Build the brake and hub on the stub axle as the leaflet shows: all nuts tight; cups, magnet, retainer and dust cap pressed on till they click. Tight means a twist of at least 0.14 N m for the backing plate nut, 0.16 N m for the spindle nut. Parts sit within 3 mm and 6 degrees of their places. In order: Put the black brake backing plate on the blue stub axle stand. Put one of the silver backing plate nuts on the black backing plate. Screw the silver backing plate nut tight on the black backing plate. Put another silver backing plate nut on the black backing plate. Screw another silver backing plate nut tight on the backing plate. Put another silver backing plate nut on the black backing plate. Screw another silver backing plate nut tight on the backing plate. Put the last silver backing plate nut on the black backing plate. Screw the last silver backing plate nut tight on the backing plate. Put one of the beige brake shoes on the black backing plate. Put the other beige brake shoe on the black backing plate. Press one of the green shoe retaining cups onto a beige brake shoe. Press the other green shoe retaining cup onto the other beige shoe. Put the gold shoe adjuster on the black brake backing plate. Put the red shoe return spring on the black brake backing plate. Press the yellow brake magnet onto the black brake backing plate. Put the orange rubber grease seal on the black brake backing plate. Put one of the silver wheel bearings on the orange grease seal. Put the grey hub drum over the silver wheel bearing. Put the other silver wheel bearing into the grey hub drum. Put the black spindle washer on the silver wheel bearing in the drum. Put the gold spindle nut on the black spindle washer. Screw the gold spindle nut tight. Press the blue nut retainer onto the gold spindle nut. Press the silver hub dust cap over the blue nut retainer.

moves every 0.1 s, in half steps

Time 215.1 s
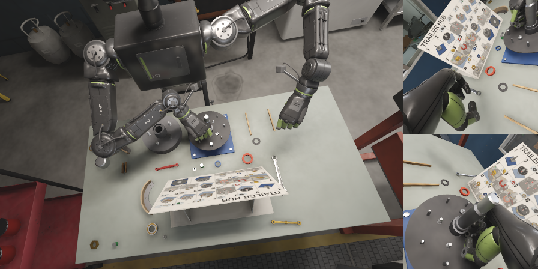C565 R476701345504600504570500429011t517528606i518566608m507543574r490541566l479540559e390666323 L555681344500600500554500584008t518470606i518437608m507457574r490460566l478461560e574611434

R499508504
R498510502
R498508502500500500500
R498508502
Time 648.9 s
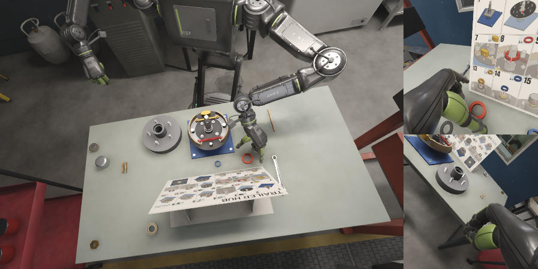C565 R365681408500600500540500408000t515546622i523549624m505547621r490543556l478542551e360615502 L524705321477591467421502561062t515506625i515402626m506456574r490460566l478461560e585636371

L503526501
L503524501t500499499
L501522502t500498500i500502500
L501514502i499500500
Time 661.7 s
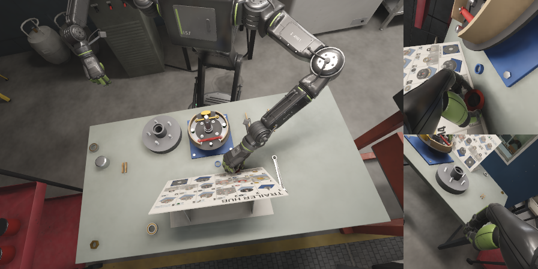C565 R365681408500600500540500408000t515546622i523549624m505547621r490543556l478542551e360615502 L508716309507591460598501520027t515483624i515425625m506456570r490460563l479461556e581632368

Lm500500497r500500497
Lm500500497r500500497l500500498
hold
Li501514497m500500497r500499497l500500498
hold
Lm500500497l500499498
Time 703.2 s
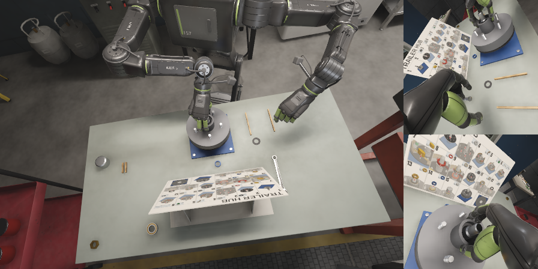C565 R480683350500600499472499404047t515517624i527580625m505579626r490543556l478542551e411624385 L558682351500600500583500555035t515488624i515419625m506457574r490459566l479461560e612639430

Re502498499
Re502498499
Re502498499
R499506504t504542486i496478496m500478493e502498499
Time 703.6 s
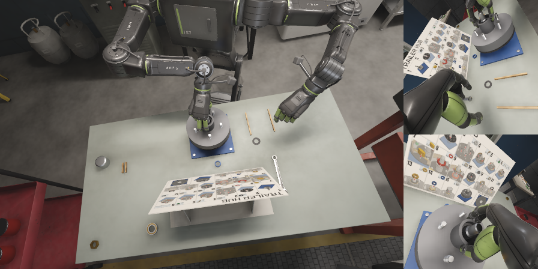C565 R480683350500600499472499404047t515517624i527580625m505579626r490543556l478542551e411624385 L558681351500600500583500555035t515488624i515419625m506457574r490459566l479461560e612638430

R499502504t501515497i498492499m500492498e502494499
R499496504t500499500i500501500m500501500e502494499
R499494502t500497500i500503500m501503500e500496500
R499490502t500495500i500504500m500504500e500496500
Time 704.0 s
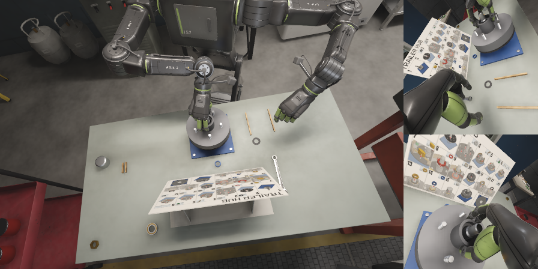C565 R481683350500600499472499404052t515514625i527582625m505581626r490543556l478542551e411623385 L558682351500600500583500555035t515488624i515419625m506457574r490459566l479461560e612638430

R497474505t501483499i499516500m501515500r500498503l501498502e502484501
R497460505t500486499i498511500m501514499r500498506l500499503
R497456505t500494499i497503499m501506499r500500505l500498506
R499452502t500502500i498496500m501497500r500500503
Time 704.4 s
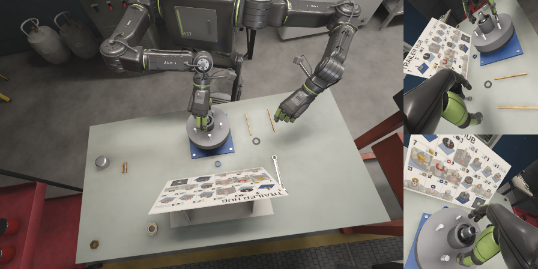C565 R481675351500600499472499404078t515500624i525593625m506595625r490541561l478540555e411619385 L558681352499600500583501555035t515488624i515419625m506457574r490459566l479461560e612640430

R498454501r500500502l500500503
R498454501i500498500r500500502l501500502
R497450503m500499500r500500502
R497448505r500500502
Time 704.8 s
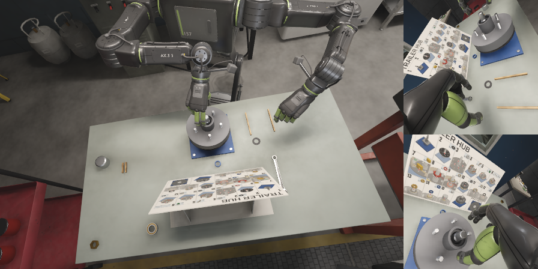C565 R480666350500600500472500404072t515503624i524589625m506590626r490541564l479539558e411614386 L558681351500600500584500555035t515488624i515419625m506457574r490459566l479461560e612640429

R499450502t500501500l500500501
R499458502r500499501
R499476502r500499501
Rr500499501
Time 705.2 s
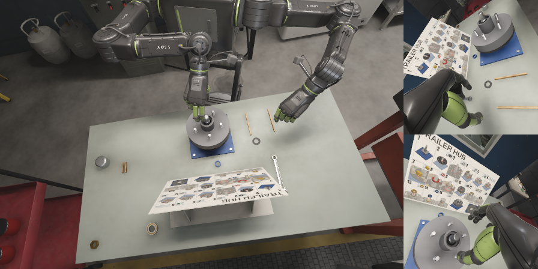C565 R481657351500600500472500404071t515504624i524589625m506590626r490541565l478539559e411610387 L558681351499600500583500555035t515488624i515419625m506457574r490459566l479461560e612640429

hold
hold
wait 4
B501498503
B506492513
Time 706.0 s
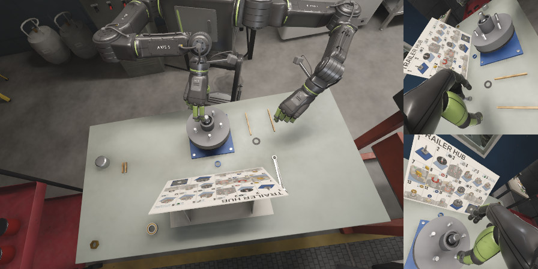C565 R481658350500600500472500404071t515504624i524589625m506590626r490540566l478539559e411610387 L558681352499600500583501555035t515488624i515419625m506457574r490459566l479461560e612640430

R496498501 B512483526
B519474540
R487500499 B525467551
B530461561
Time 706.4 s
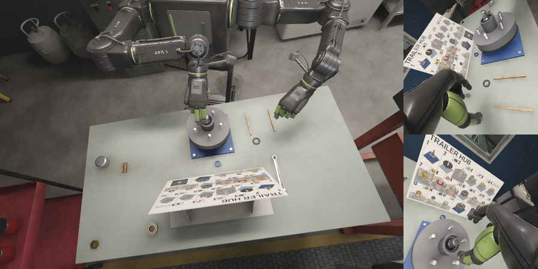C565 R481657347500600499483499401071t515504624i524589625m506590626r490540566l478539559e406610375 L557681356499600500577501564035t515488624i515419625m506457574r490459566l479461560e602639439

B533457568
B535455573
B537454575
B537454575
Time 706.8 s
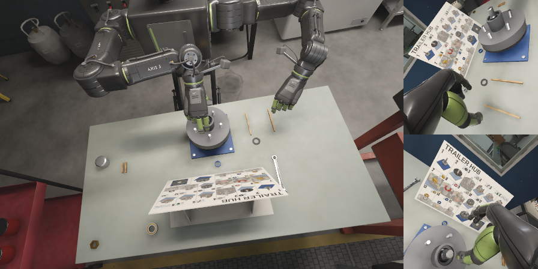C565 R481658338500600500505500400071t515504624i524589625m506590626r490540566l478539559e404610350 L554681364500600500561501579035t515488624i515419625m506457574r490459566l479461560e581640455

B535456571
B531460565
B527465556
B521471545
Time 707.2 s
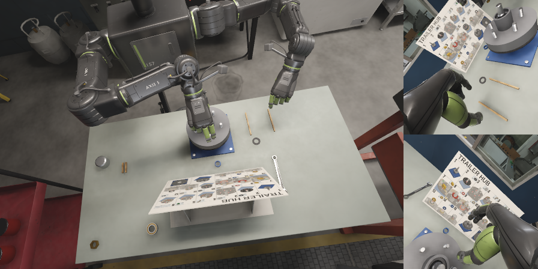C565 R484658331500600500524500403071t515504624i524589625m506590626r490540566l478539559e406610328 L550681370500600500545500590035t515488624i515419625m506457574r490459566l479461560e558640466

B515479532
B509488519
hold
hold
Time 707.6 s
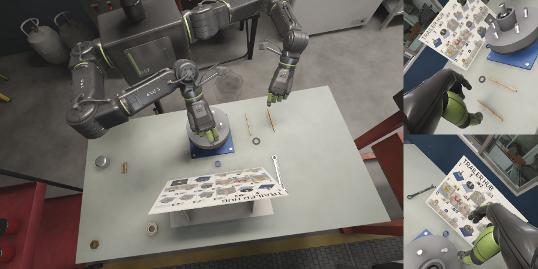C565 R485658328500600500531500405071t515504624i524589625m506590626r490540566l478539559e408610320 L549681373500600500538500592035t515488624i515419625m506457574r490459566l479461560e550640468

hold
hold
hold
R470492489t500504500i500496500m500496499 L494496498
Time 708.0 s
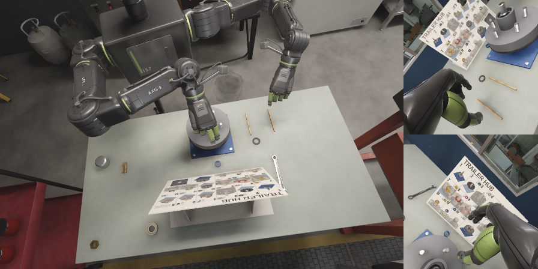C565 R486658329500600500530500405071t515504624i524589625m506590626r490540566l478539559e407610320 L550681373500600500539501592035t515488624i515419625m506457574r490459566l479461560e551640468

R443488481501498498500t500507500m500498499
R414506472500494494500t500519499i499491500m500492499r500500498l500500498
R395530466500490492500t500506500i499496500m500497500r500501500l501500500
R385542459503490490500t500496500i500501500m500499500r500500501e357542484
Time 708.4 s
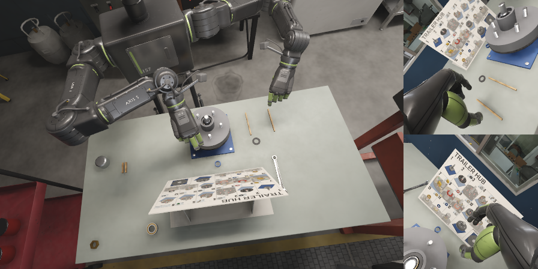C565 R470660323504600500534499406050t515517624i523582625m506584625r490540565l479539558e388614315 L549681373500600500539501592035t515488624i515419625m506457574r490459566l479461560e551640468

R385544459503490490500m500502501l500500501e349540500
R387546460503490490500e346542518
R388546462503490490500e345546537
R386546461503490490500e349542557
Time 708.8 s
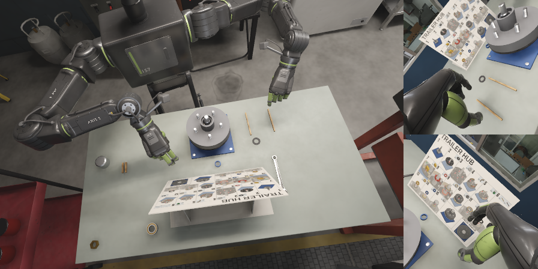C565 R446670313511599504541499409061t515509624i524585625m506586625r490540566l478539559e354623318 L549681373500600500539501592035t515488624i515419625m506457574r490459566l479461560e551640468

R386546457502490492500e359534572
R390548450504490493500e375526581
R398548442505490491500
R422546420505490491500
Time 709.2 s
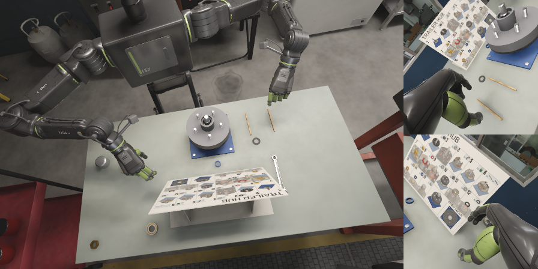C565 R423681303518598509548499413062t515508624i524585625m506586625r490540566l478539559e327630334 L549681373500600500539501592035t515488624i515419625m506457574r490459566l479461560e551640468

R449544399503490490500
R478538385503490490500
R502534377505490491500
R515530375504490493500
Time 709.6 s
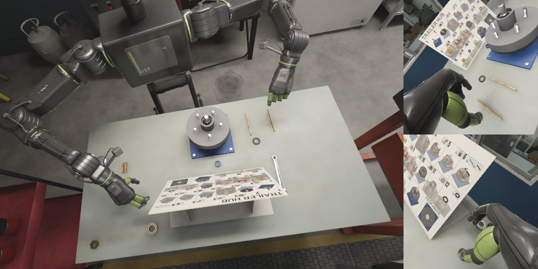C565 R418690279524596515555499417062t515508624i524585625m506586625r490540566l478539559e329633333 L549681373500600500539500592035t515488624i515419625m506457574r490459566l479461560e551640468

R518530378502490492500
R515532388502490492500
R513534402504492493500
R510536432
